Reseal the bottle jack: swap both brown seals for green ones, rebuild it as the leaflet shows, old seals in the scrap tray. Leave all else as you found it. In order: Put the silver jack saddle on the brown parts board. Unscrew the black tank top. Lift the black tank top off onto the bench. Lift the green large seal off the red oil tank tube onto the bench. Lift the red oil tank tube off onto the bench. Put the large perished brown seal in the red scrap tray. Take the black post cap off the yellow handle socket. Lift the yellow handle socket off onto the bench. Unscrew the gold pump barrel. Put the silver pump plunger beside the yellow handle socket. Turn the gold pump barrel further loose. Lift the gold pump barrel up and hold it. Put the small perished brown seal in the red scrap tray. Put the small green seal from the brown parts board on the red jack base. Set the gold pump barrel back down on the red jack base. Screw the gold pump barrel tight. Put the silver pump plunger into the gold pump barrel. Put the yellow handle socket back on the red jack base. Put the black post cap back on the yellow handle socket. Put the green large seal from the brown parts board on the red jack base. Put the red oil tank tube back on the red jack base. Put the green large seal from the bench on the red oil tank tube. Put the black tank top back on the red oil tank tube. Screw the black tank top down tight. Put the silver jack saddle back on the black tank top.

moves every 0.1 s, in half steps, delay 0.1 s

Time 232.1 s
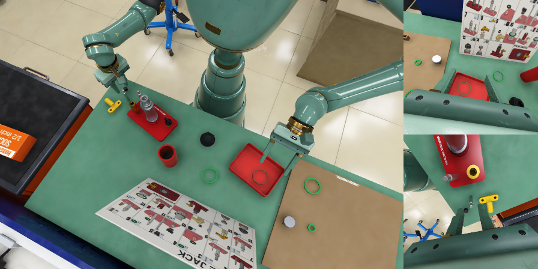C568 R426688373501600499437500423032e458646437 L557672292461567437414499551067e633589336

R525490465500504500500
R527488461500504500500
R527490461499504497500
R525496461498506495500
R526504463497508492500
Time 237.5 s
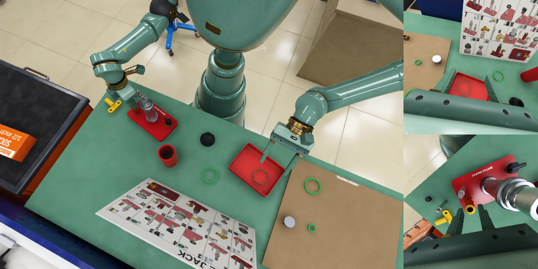C568 R437690358508600498567493426032e470642421 L557672292461567437414499551067e633589336

R499516502e498500504
R499512502
R499506502
hold
hold
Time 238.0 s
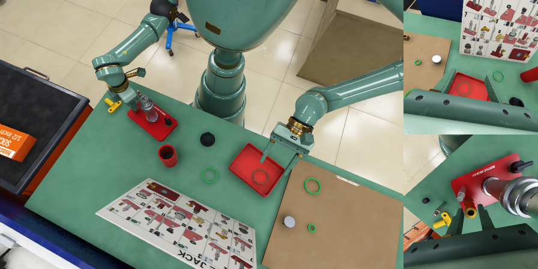C568 R437693358508600498567493426032e470641421 L557672292461567437414499551067e633589336

R500500500500500500467
hold
hold
R500498500500500500500
hold
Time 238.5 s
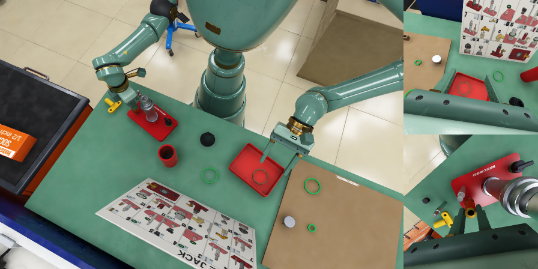C568 R437693358507600498567494426024e470641421 L557672292461567437414499551067e633589336

hold
R500500500496488498500
R500498500496474498500
R502498501496458500500
R502498501494448500500e481504514
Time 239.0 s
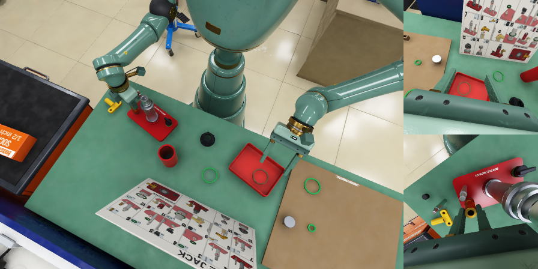C568 R437693359507600499575494434024e470641421 L557672292461567437414499551067e633589336

R503498499494442498500
R502498501496440498500
R500496500496440498500
R500496500494440498500
R500496500494440498500
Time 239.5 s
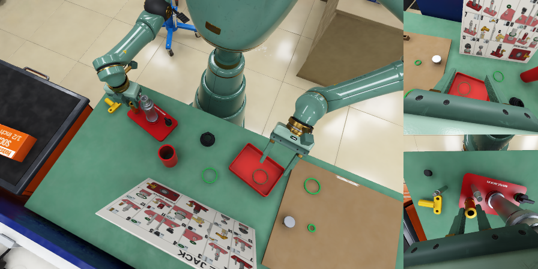C568 R436693359506600499598494482024e465642424 L557672292461567437414499551067e633589336

R500496500496440500500e490502502
R500494500496440500500e499500497
R500494500496440500500
R500494500498442499500e500498496
R500494500498442499500
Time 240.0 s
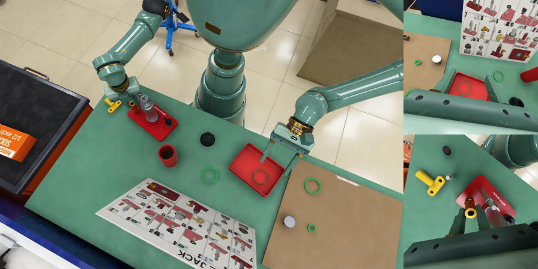C568 R436693359505600498593496536024e463642425 L557672292461567437414499551067e633589336

R500494500497440501500e494498498
R501494498496440500500
R500494500496440500500e499496497
R498494499497440501500
R498494499497440501500e500498496
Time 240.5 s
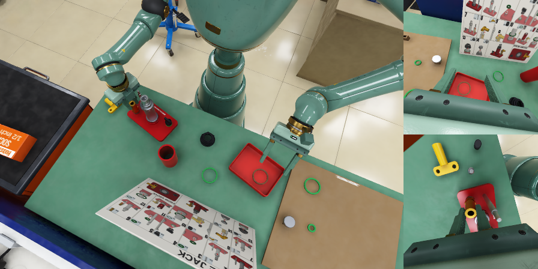C568 R435693359506600498561498579023e463642425 L557672292461567437414499551067e633589336

R498494499497440503500
R501494498497442503500e503500497
R501492498495442502500
R501492498493440501500e504500500
R501492498493442501500
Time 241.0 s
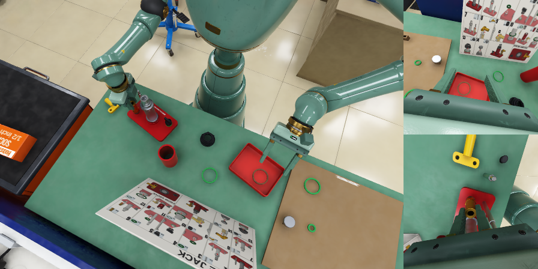C568 R435693358505600499512500599023e462642425 L557672292461567437414499551067e633589336

R501492498493452501500
R501492498493464501500
hold
R501492498496494500500
hold
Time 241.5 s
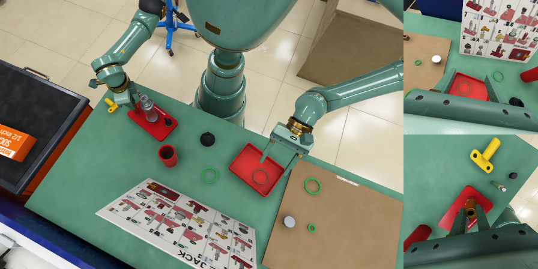C568 R435693358505600499480502598023e461641425 L557672292461567437414499551067e633589336

hold
R500492500494488500500e513506501
R501492498494474500500
R501492498493460501500e506504502
R501492498493448501500e506502500
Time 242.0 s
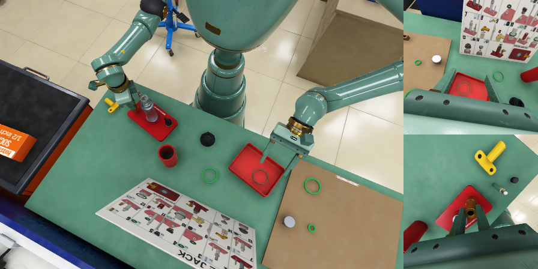C568 R435693358505600499467502595023e462642425 L557672292461567437414499551067e633589336

R501492498491442501500
R501492498492440499500e503502503
R500492500492440499500
R500492500492440499500e506502502
R500492500492440499500
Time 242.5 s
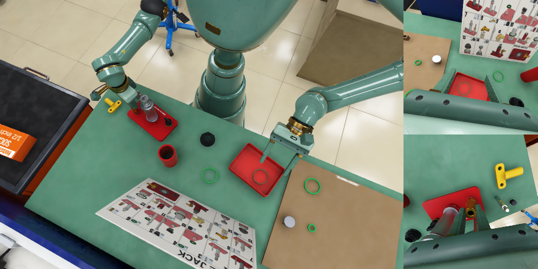C568 R435693357505600498424505565023e462642425 L557672292461567437414499551067e633589336

R500492500492440499500e504500502
R500492500494440500500
R500494500494442500500e497500503
R500494500494442500500e497502503
R500494500494440500500e500502500
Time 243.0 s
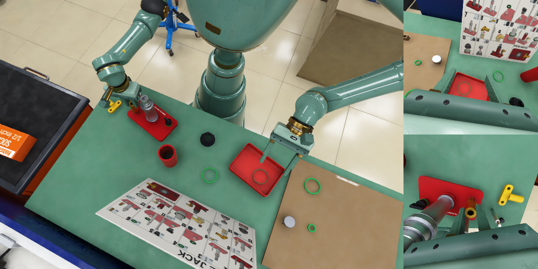C568 R436693357505600497401505516023e462642425 L557672292461567437414499551067e633589336

R500494500494440498500e498500499
R500494500496440498500e498498499
R500494500496440498500e496498498
R500494500496440498500e498500499
R500494500496442498500
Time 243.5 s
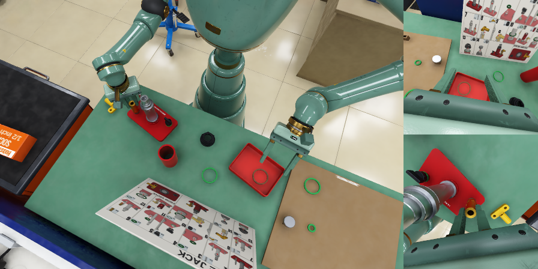C568 R436692357505600496408504462023e463642425 L557672292461567437414499551067e633589336

R500494500496442498500e498498499
R500494500496440500500e501498498
R500494500496440500500
R500494500496440500500e496498500
R500494500496442500500
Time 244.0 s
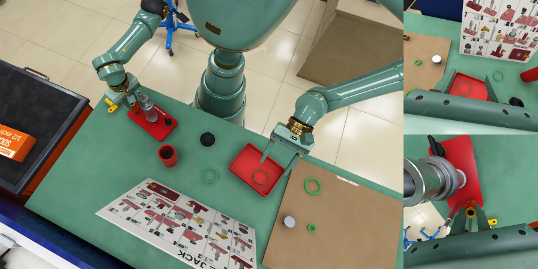C568 R437692357507600496440501420023e462642426 L557672292461567437414499551067e633589336

R500494500497452501500
R500494500497466501500
R500494500497482501500
hold
hold
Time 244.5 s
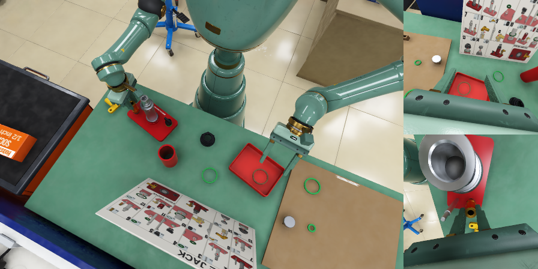C568 R437692357508600497469500405023e460642426 L557672292461567437414499551067e633589336

hold
R500496500
R498498499
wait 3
R498498499497500501514
R498498499497500501510
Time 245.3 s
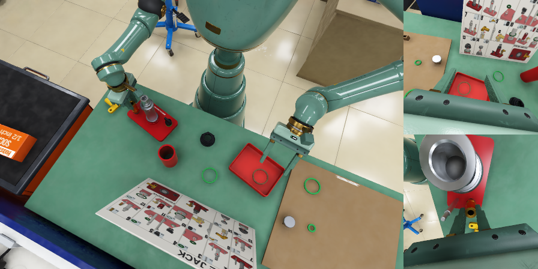C568 R437692357508600497469500405022e460642426 L557672292461567437414499551067e633589336

hold
R501502503
hold
hold
hold
R502500501503522499500
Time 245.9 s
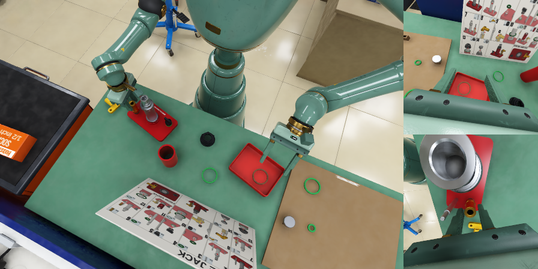C568 R437692357507600496469499405032e460642426 L557672292461567437414499551067e633589336

R500500500503546497500
R500498500503572497500
R499498502505590498500
R502500501507600499500
R500500500508602497500
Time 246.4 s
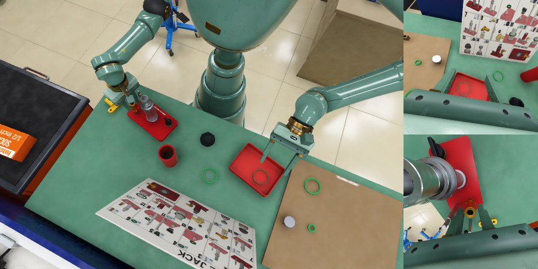C568 R437692357507600496429502430032e465642424 L557672292461567437414499551067e633589336

R500500500508602497500e520498489
R500500500507602499500e503502499
R499500502507602499500e497502503
R501500503507604499500e499500502
R502500501507604499500e503500499
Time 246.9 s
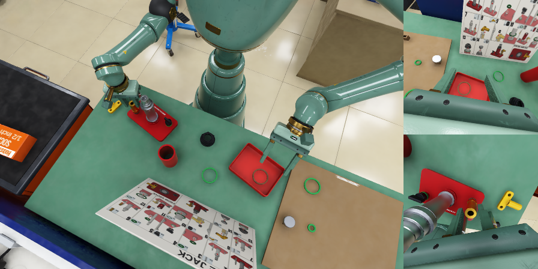C568 R436692356506600496401507515032e469642421 L557672292461567437414499551067e633589336

R500500500506602496500e500500500
R500498500506602496500e497500501
R499498502507602499500e500500500
R500498500507604499500e503500499
R500498500506604496500e500500500
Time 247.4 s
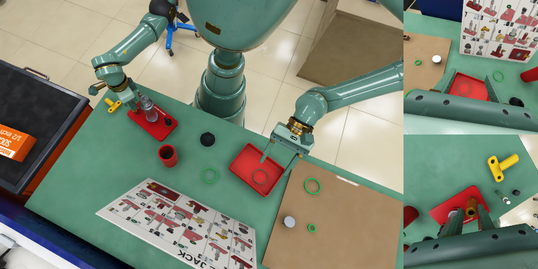C568 R435692357505600497454505589032e469642421 L557672292461567437414499551067e633589336

R500498500506602496500e498500499
R499500502508602497500e500500500
R500500500507602499500e503500499
R500500500507602499500e500500500
R502500501506604496500e499500502
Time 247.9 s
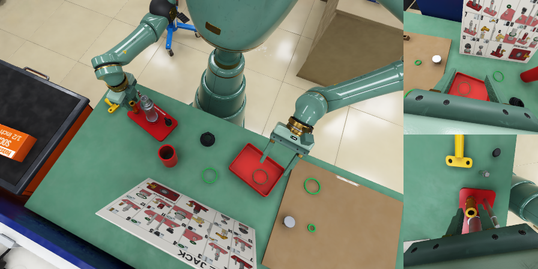C568 R435692358505600498544499590032e470642421 L557672292461567437414499551067e633589336

R500500500506604496500e497500503
R499500502506602496500e497500501
R499500502508602497500e500500500
R502498501508602497500e500500500
R500498500507602499500e499500502
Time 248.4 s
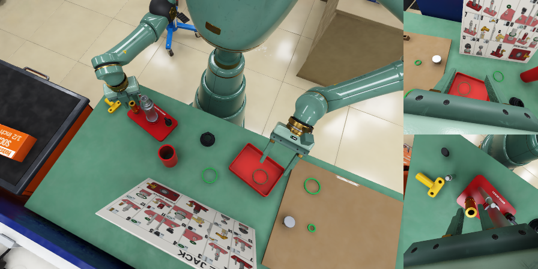C568 R436692359507600499598494518032e470642421 L557672292461567437414499551067e633589336

R500498500505604498500e502500501
R499500502505600498500e502500501
R499500502505582498500e503500499
R500500500503560497500
R503498499501532498500e503500497
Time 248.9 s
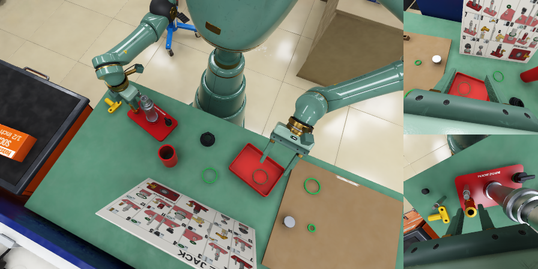C568 R437692359507600498576493436032e470642421 L557672292461567437414499551067e633589336

R502498501
hold
R499500502500500500500
hold
R500500500500500500467
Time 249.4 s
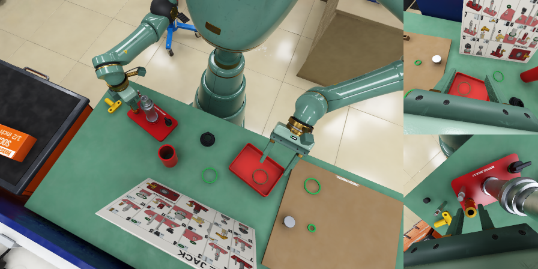C568 R437692359507600498566493425032e470642421 L557672292461567437414499551067e633589336

hold
hold
hold
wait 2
R500498500498488499500
R500498500498474499500
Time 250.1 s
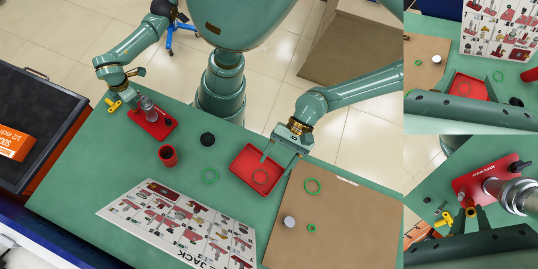C568 R437692358507600498566494425024e470642421 L557672292461567437414499551067e633589336

R501498498496458500500
R501498498496446500500
R501498498496440500500e475504513
R500496500496440500500
R500496500494440500500
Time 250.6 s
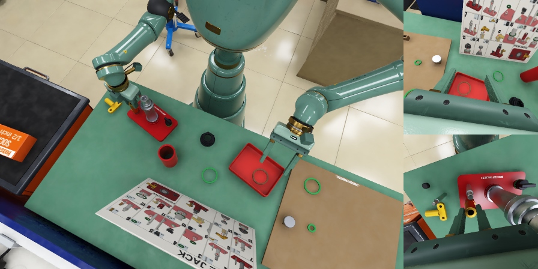C568 R437692359506600499590494456024e467642423 L557672292461567437414499551067e633589336

R500496500494440500500
R500494500496440500500e490498504
R500494500496442498500
R502494501496442498500e491498501
R502494501496440500500
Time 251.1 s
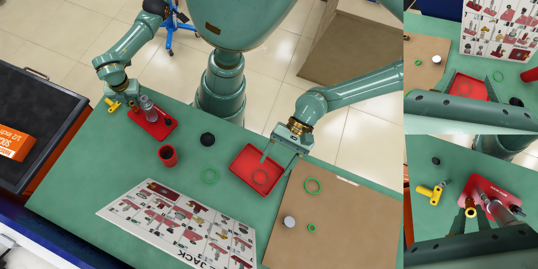C568 R436692359506600499599494509024e463642425 L557672292461567437414499551067e633589336

R500494500496440500500e499498497
R501494498497440501500
R500492500497440501500e500496496
R500492500497440501500
R500492500496442500500e501500498
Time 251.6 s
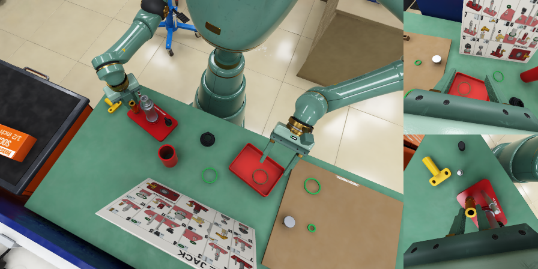C568 R436692359505600498580497560024e463642425 L557672292461567437414499551067e633589336

R500492500496440500500
R500492500496440500500e501500498
R500492500497440503500
R501492498497440503500e501498498
R501490498495440502500
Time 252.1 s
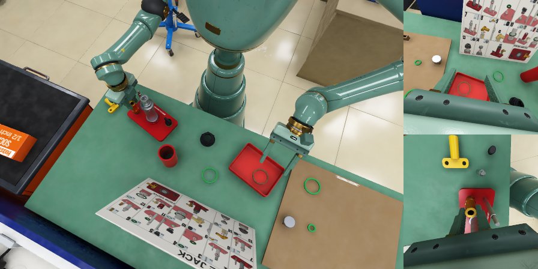C568 R435692358506600498538499592023e462642425 L557672292461567437414499551067e633589336

R501490498495442502500e495500502
R501490498495442502500e502500501
R501490498496452500500
R501490498496466500500
R503490499496482500500
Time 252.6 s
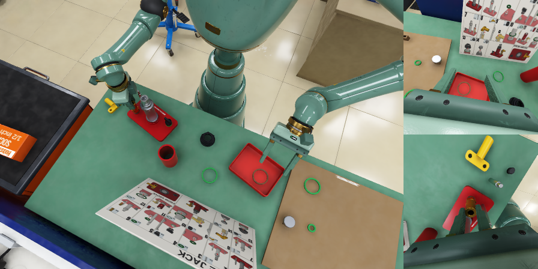C568 R435692358505600499488502599023e462642425 L557672292461567437414499551067e633589336

R503490499
hold
hold
R503490499496488498500e506502500
R503490499496474500500
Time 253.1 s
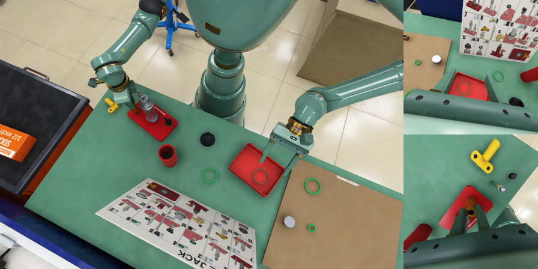C568 R435692358505600499479502598023e461642425 L557672292461567437414499551067e633589336

R503490499494460500500e504502502
R503490499492448499500e506500500
R503490499491442501500
R503492499493440501500e501502503
R502492501494440500500
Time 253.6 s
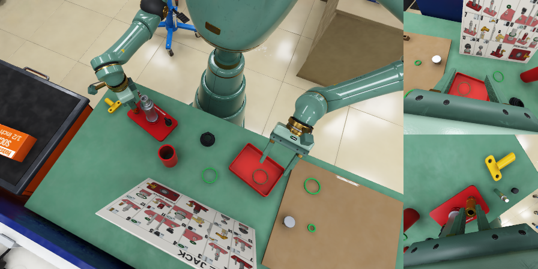C568 R435692357505600498444504583023e462642425 L557672292461567437414499551067e633589336

R502492501494440500500e502502501
R502492501494440500500
R502492501494440500500e504500500
R500492500494440500500
R500492500494442500500e497500501
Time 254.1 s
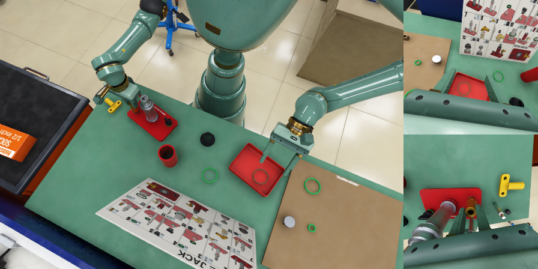C568 R435692357504600497409505542023e462642425 L557672292461567437414499551067e633589336

R500492500494442498500
R500492500494440498500e498500499
R500492500496440500500
R500492500496440500500e501500498
R500492500496440500500
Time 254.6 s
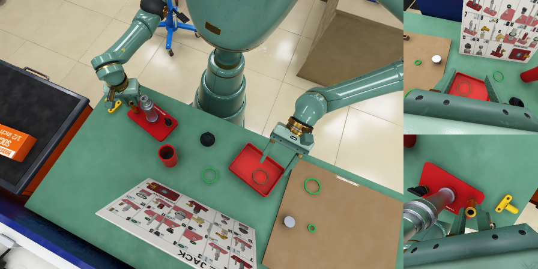C568 R436691357505600497401505489023e462642425 L557672292461567437414499551067e633589336

R500492500496442498500e501500498
R500492500496442498500
R500492500496440500500e501498498
R500492500496440500500e500498500
R500492500496440500500e501498498
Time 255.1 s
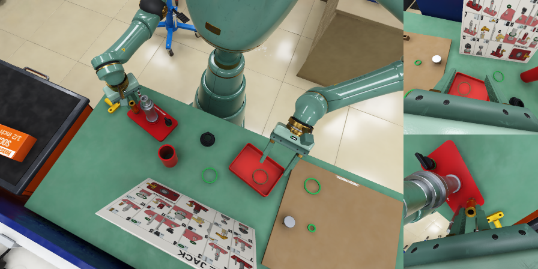C568 R437691357506600496421503439023e462642426 L557672292461567437414499551067e633589336

R500492500496440500500e496498498
R500492500496442500500e498498499
R500492500497454501500e501500498
R498492499497466501500
R498492499497482501500
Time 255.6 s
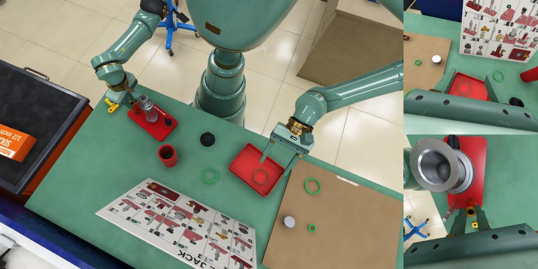C568 R437691357508600497461500408023e462642425 L557672292461567437414499551067e633589336

hold
hold
R500494500497500501500
hold
R500496500
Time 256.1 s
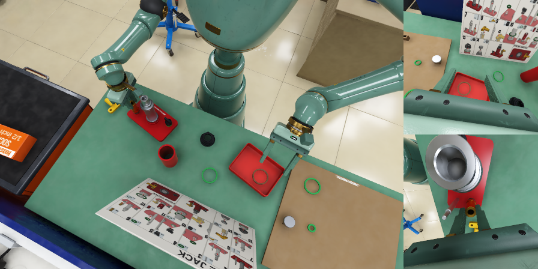C568 R437691357508600497469500405023e462642425 L557672292461567437414499551067e633589336

hold
hold
R500496500500500500514
R500496500500500500510
R501500503
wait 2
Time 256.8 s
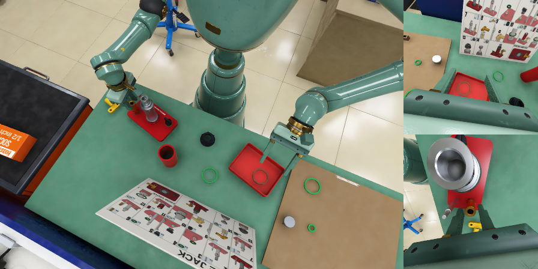C568 R437691357508600497469500405032e461642425 L557672292461567437414499551067e633589336

hold
hold
R499500502500522500500
R499500502503546499500
R502500501503572497500
R503498499505590498500
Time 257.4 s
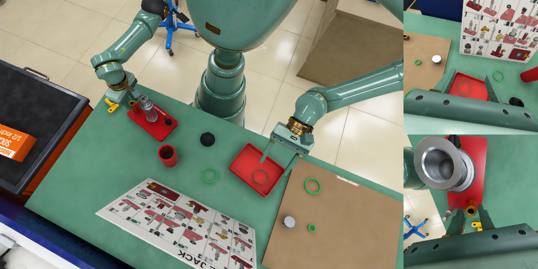C568 R437691357508600496454500411032e463642425 L557672292461567437414499551067e633589336

R502500501507600499500
R500500500507602499500e523496486
R500502500508602497500e506498496
R500500500508602497500e501498498
R499502502507602499500e503500499
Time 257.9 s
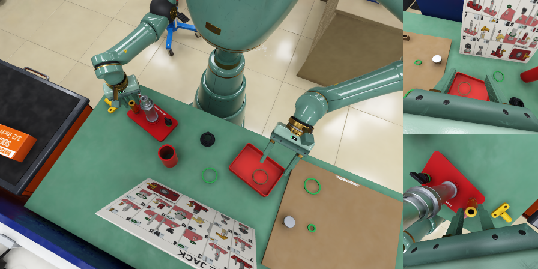C568 R436691357507600496402506479032e470642421 L558672292461567437414499551067e633589336

R500500500505602498500e502500501
R500500500505602498500e496502505
R499500502505604498500e494502504
R499502502508604497500e500500500
R500500500508604497500e503500497
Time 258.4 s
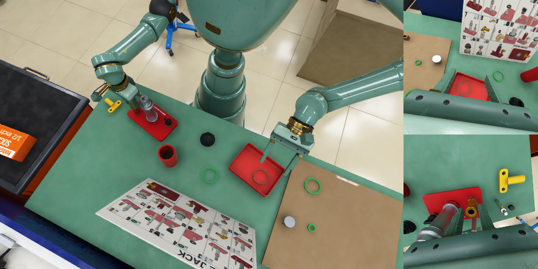C568 R435691357505600496425506566032e469642422 L557672292461567437414499551067e633589336

R502500501508602497500e501500498
R502500501505602498500e499500502
R500500500505602498500e502500501
R500500500506602496500e500500500
R500500500508602497500e497500501
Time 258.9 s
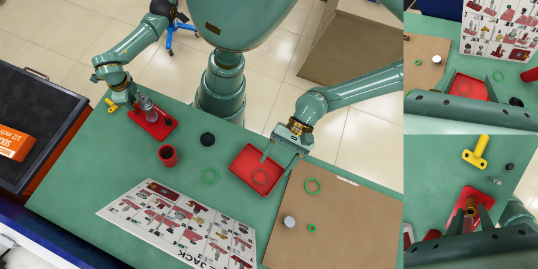C568 R435692358505600497508502600032e470642422 L557672292461567437414499551067e633589336

R500500500508604497500e497500501
R500502500507604499500e499500502
R500502500505602498500e502500501
R499500502506602496500e503500499
R502500501506602496500e500500500
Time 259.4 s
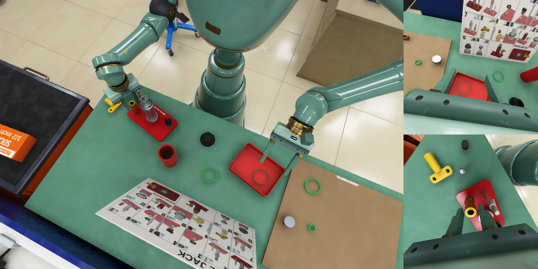C568 R436692359506600498585496553032e470642422 L557672292461567437414499551067e633589336

R500500500508604497500e498500499
R499500502508604497500e495500502
R500500500506604496500e497500501
R500500500505598498500e500500500
R502500501505582498500e503500499
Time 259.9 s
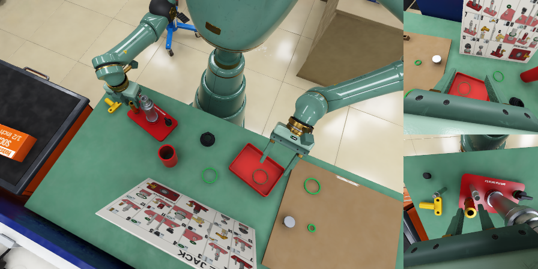C568 R437692359507600498592493463032e469642422 L557672292461567437414499551067e633589336

R502500501505560498500
R499500502503532499500
hold
hold
hold
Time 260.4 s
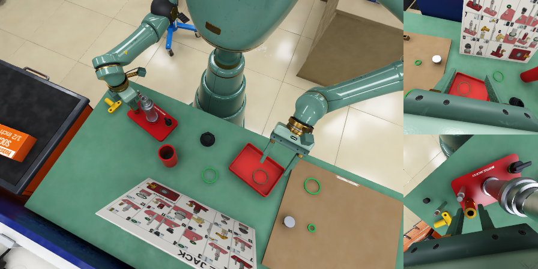C568 R437692358508600498566494426032e471641421 L557672292461567437414499551067e633589336

R500500500500500500467
hold
hold
hold
R502498501498500499500
hold
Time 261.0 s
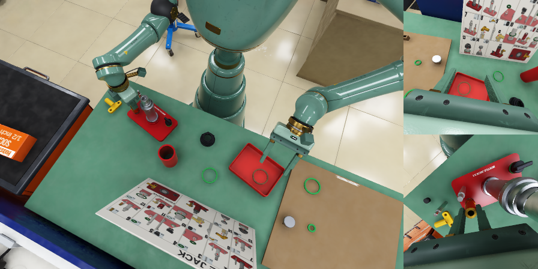C568 R437693359507600499566494425024e471641421 L557672292461567437414499551067e633589336

hold
hold
R503498499498488499500e489502506
R503498499496474498500
R503498499496458498500
R503496499494446498500
